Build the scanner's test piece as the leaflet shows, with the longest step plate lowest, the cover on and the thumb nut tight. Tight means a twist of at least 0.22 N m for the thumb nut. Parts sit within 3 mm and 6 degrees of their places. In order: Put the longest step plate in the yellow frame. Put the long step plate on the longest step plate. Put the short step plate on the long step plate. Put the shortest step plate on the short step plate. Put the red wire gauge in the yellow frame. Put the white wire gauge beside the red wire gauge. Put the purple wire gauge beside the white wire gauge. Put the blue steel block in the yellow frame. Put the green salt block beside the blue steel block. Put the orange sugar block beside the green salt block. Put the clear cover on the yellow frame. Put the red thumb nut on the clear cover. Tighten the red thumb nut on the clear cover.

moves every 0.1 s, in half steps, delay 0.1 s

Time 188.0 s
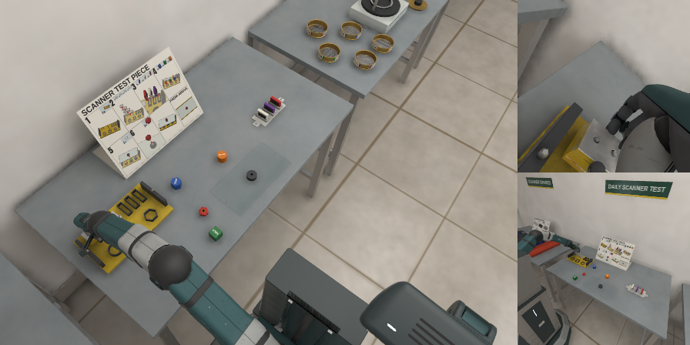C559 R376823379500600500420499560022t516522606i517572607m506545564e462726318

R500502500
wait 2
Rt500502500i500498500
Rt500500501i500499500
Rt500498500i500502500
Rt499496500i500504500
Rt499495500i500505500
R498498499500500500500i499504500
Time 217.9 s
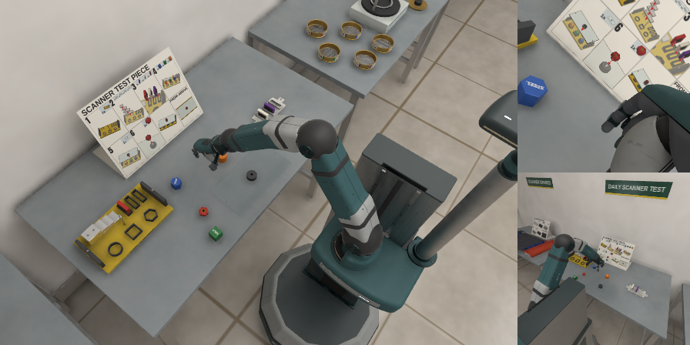C559 R468811450500600500421500561044t515506624i515587626m506544574e544701391

B428500500
B429500500
B431500500
B433500500
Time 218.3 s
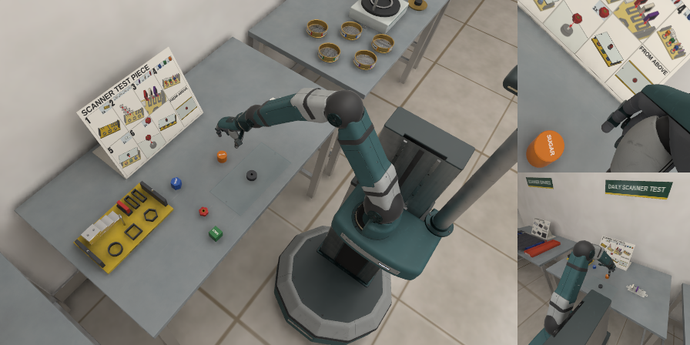C559 R487811474500600500421500561044t515506624i515587626m506544574e563701416

B437500500
B440500500
B445500500
B450500500
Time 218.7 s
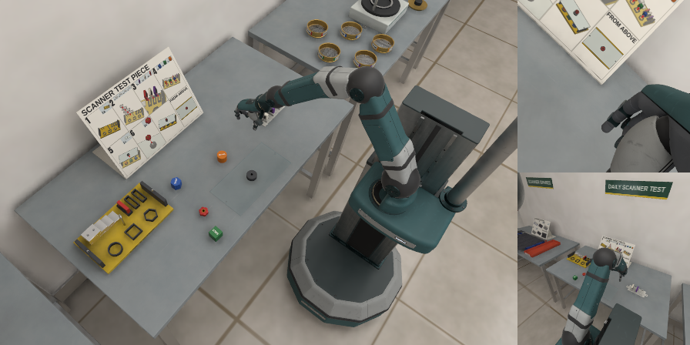C559 R503811496500600500421500561044t515506624i515587626m506544574e580701438

B456500500
B462500500
B468500500
B474500500
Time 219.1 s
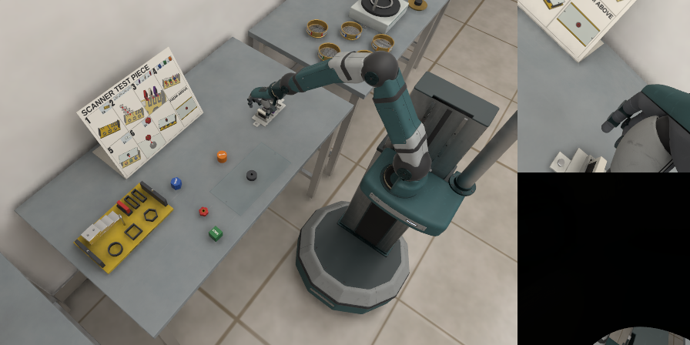C559 R514811510500600500421500561044t515506624i515587626m506544574e592701454

B481500500
B488500500
hold
hold
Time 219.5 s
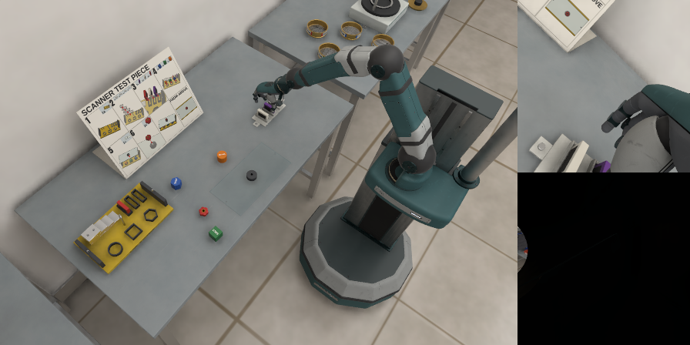C559 R519811516500600500421500561044t515506624i515587626m506544574e597701461

hold
hold
hold
R500504500
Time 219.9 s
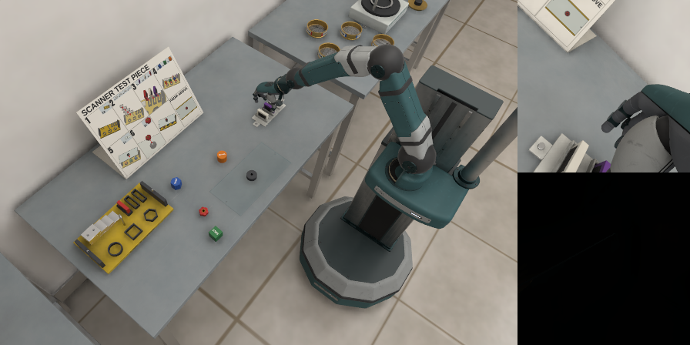C559 R519811516500600500421500561044t515506624i515587626m506544574e597701461

R498508499
R500512500
R500516500
R499518502
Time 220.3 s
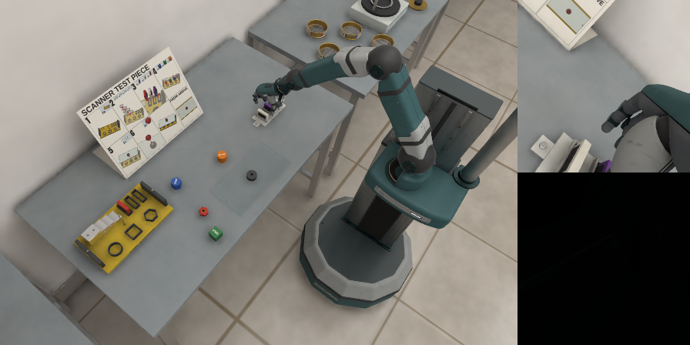C559 R519813516500600500421500561044t515506624i515587626m506544574e597702461

R499516502
R499512502
R500508500
R500504500
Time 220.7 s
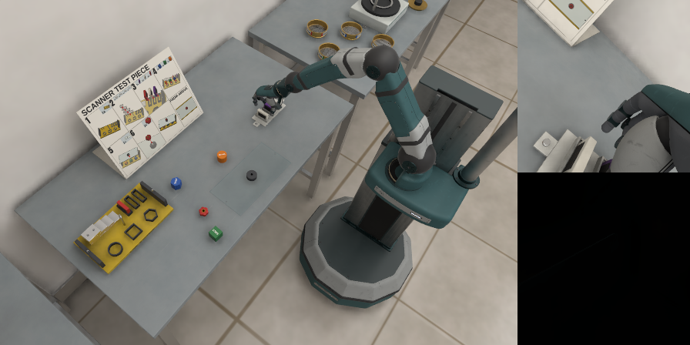C559 R518816516500600500421500561044t515506624i515587626m506544574e595703462

hold
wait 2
R500502500
R498506499
R498512499
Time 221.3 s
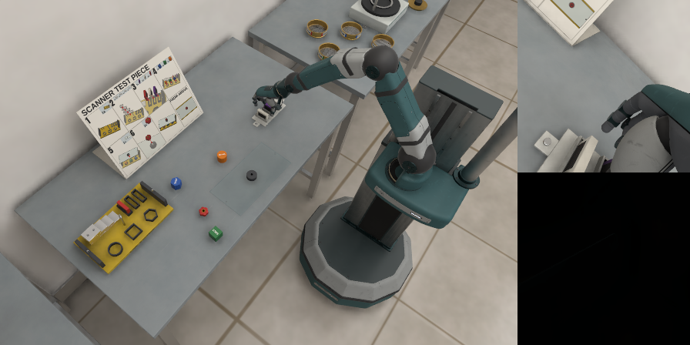C559 R518817516500600500421500561044t515506624i515587626m506544574e595704463

R498516499
R498520499
R498518499
R500514500
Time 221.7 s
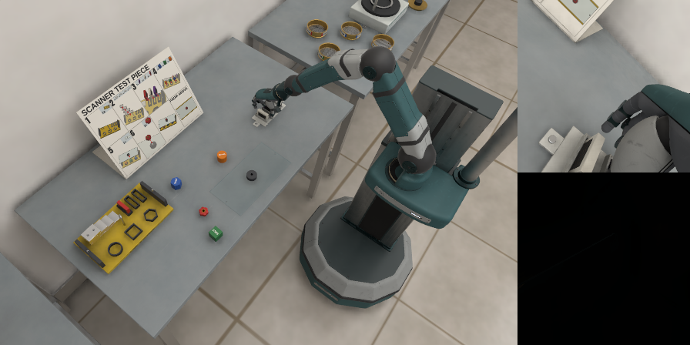C559 R518821516500600500421500561044t515506624i515587626m506544574e593705464

R501508498
R501504498
hold
hold
Rt500504500i500496500
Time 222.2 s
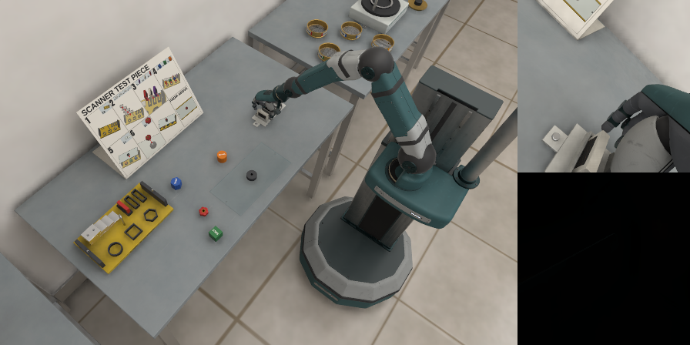C559 R518822516500600500421500561044t515506624i515587626m506544574e592706464

hold
Rt500504500i500496500
Rt500504500i500496500
Ri500495500
Rt500504500i500495500
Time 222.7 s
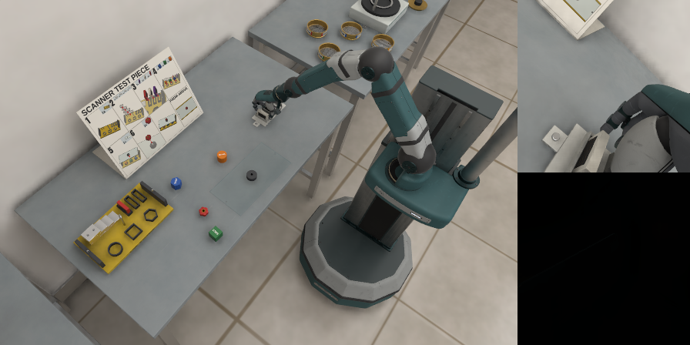C559 R518822516500600500421500561036t515511624i515581626m506544574e592706464

Rt500503500i500495500
Rt500504500i500495500
Rt500504500i500495500
Rt500501500i500497500
Rt501505499i501494499m500500498
Rt501509499i501490498m500500497
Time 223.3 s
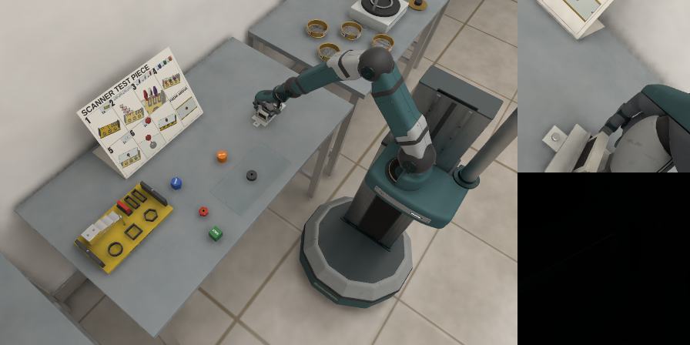C559 R518822516500600500421500561031t515514625i515577626m506544574e592706464

Rt501510499i501489498m500500497
Rt501511499i501488498m500500497
Rm500500497
Rt501511499m500500497
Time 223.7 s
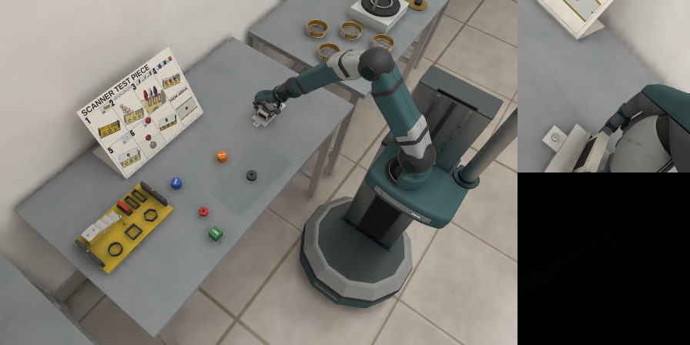C559 R518822516500600500421500561030t515515624i515575625m506544570e592706464

Rm500500497
hold
Rm500500497
hold
Rm500500497
R500498500
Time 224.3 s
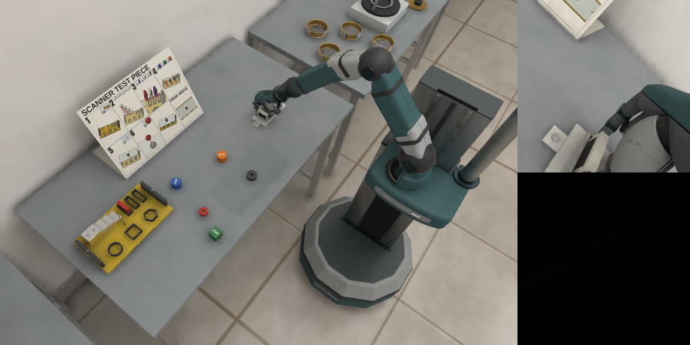C559 R518822516500600500421500561029t515515624i515575625m506544565e592706464

R500494500
R500490500m500501499
R500488500
R500486500
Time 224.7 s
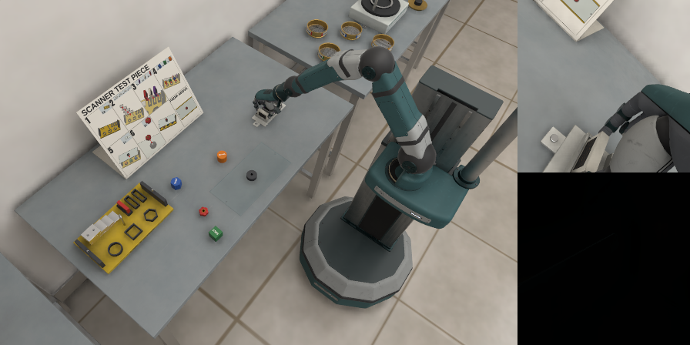C559 R518821516500600500421500561030t515515624i515575625m506544563e593706464

R500484500
R500482500
R500476500
R500468500
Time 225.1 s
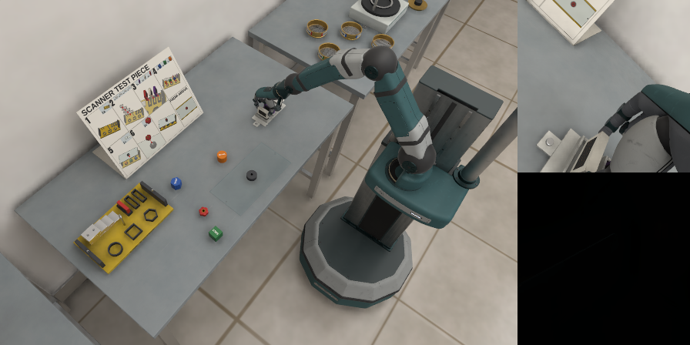C559 R518817516500600500421500561030t515515624i515575625m506545563e594704463

R496458505
R488454511
R470468524
R454484537
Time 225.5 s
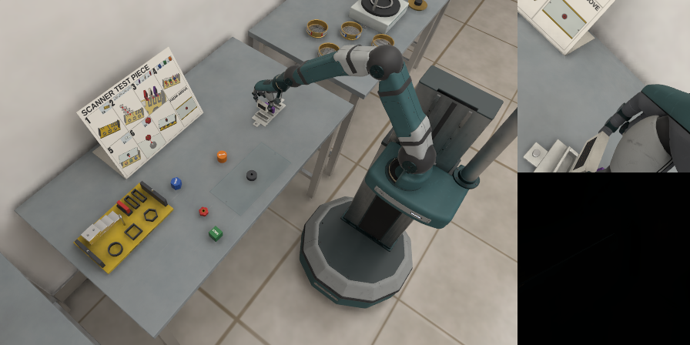C559 R516808518499600500421500561030t515515624i515575625m506545563e597701461

R446494547
R445496548
R445496545
R445498542
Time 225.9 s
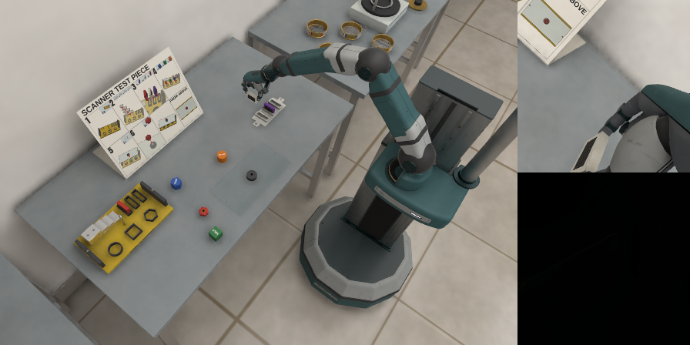C559 R505807527500600500421500561030t515515624i515575625m506545563e591708466

R457498534
R471498523
R486498511
hold
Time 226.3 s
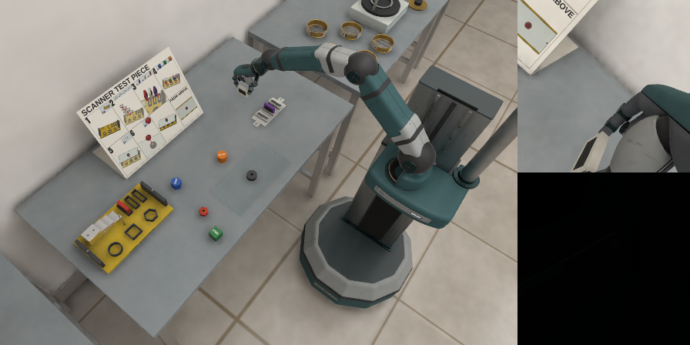C559 R496807534500600500421500561030t515515624i515575625m506545563e585716470

R499498502
hold
hold
B503500500
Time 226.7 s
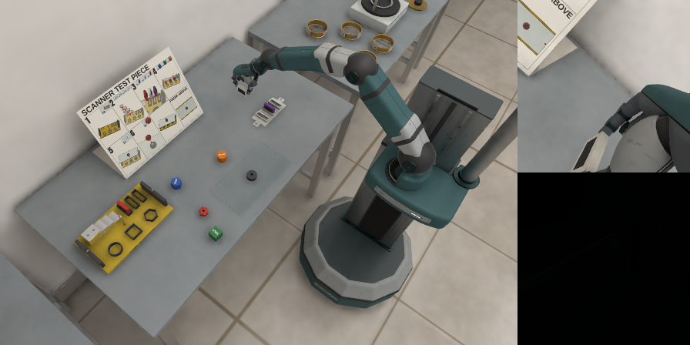C559 R496807534500600500421500561030t515515624i515575625m506545563e585717471

B510500500
Rt500511498 B518500500
B525500500
B531500500
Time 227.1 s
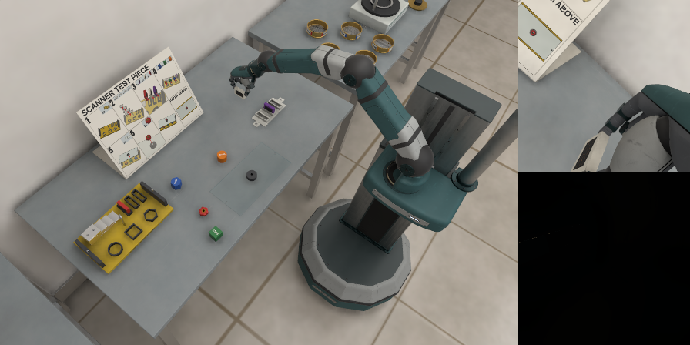C559 R493807530500600500421500561030t515515624i515575625m506545563e582717467

B538500500
B544500501
B550500501
B555500501
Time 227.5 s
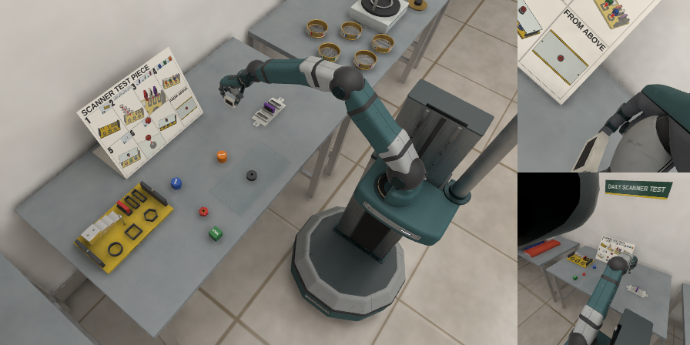C559 R482807516500600500421500561030t515515624i515575625m506545563e573717455

B560500500
B563500500
B567500500
B570500501
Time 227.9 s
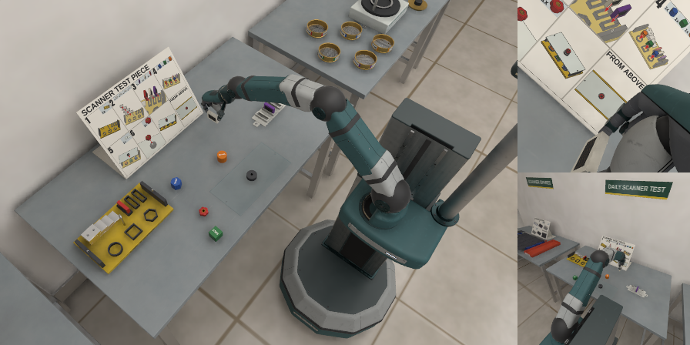C559 R467807495500600500421500561030t515515624i515575625m506545563e558717435

B571500501
B572500501
B573500500
B573500500
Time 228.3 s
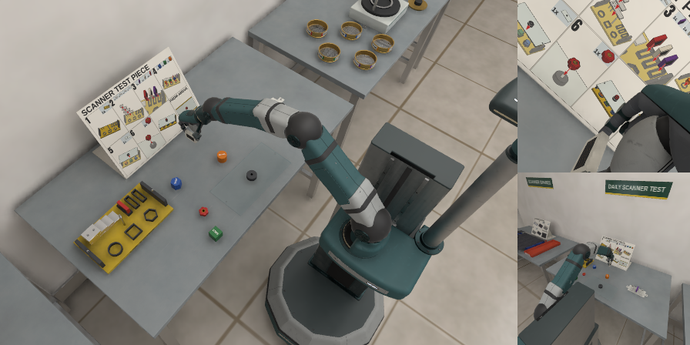C559 R448807471500600500420500561030t515515624i515575625m506545563e539717410

B572500500
B570500501
B567500501
B564500501
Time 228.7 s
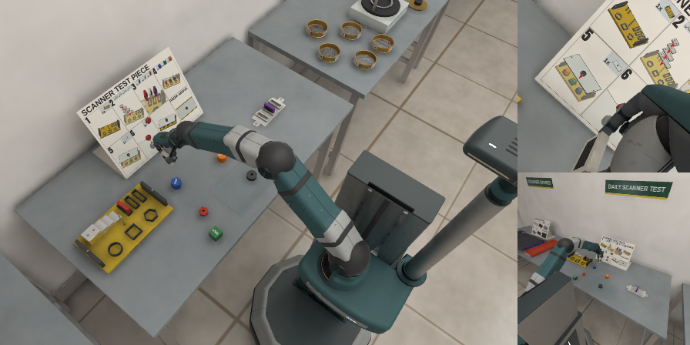C559 R429807446500600500420500561030t515515624i515575625m506545563e520717386

B560500500
B556500500
B551500500
B545500500
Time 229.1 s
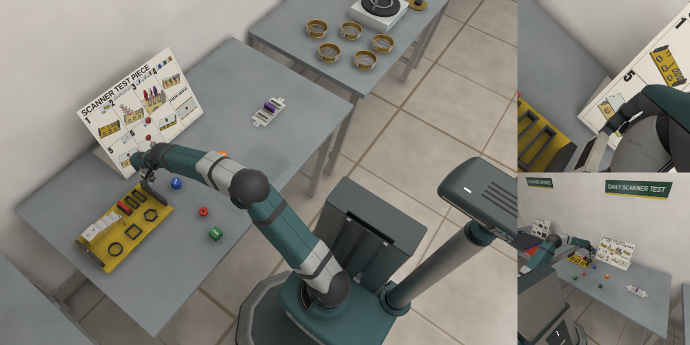C559 R413807425500600500420500560030t515515624i515575625m506545563e504717365

B539500500
B533500501
B526500501
B519500500
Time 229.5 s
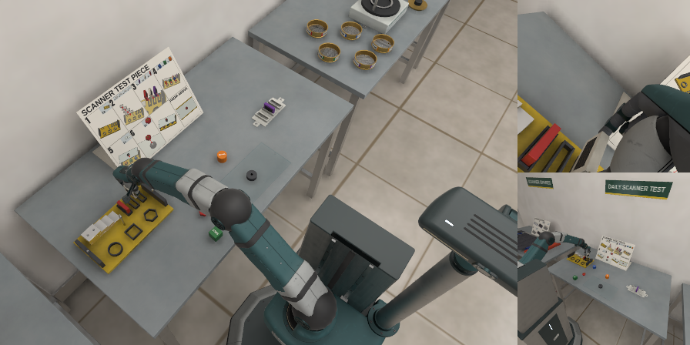C559 R403807412500600500420500560030t515515624i515575625m506545563e494717351

B512500500
hold
hold
hold
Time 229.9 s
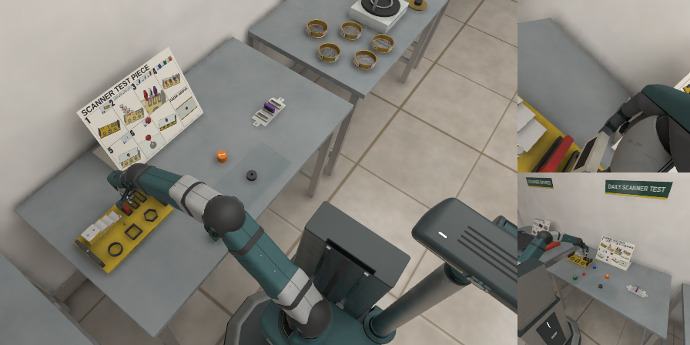C559 R401807409500600500420500560030t515515624i515575625m506545563e490717346

hold
hold
R502502501
R502504501
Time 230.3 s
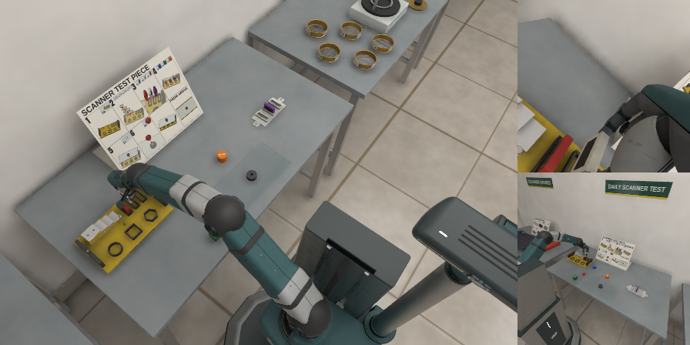C559 R401807409500600500420500560030t515515624i515575625m506545563e490717346

R503510503
R503514503
R503518505500502500500
R503520505
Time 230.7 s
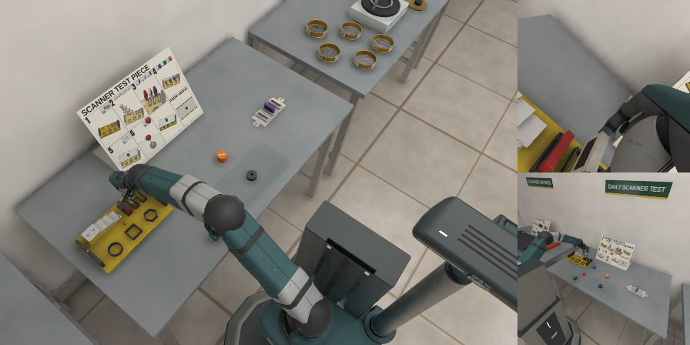C559 R402809410500600500420500561030t515515624i515575625m506545563e490718347

R505522507
R505522507
R503518505
R502514501
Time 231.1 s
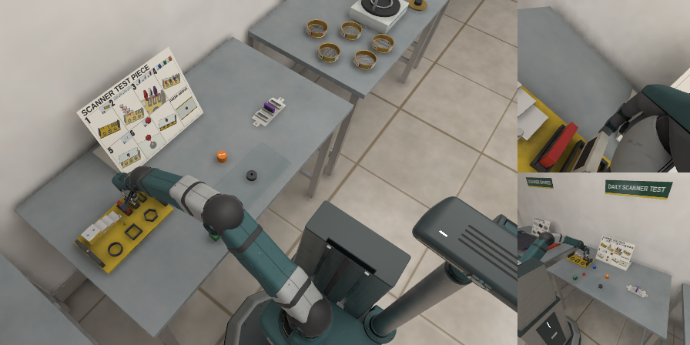C559 R402814411500600500421500561030t515515624i515575625m506545563e489720348

R502510501
R500508500
hold
hold
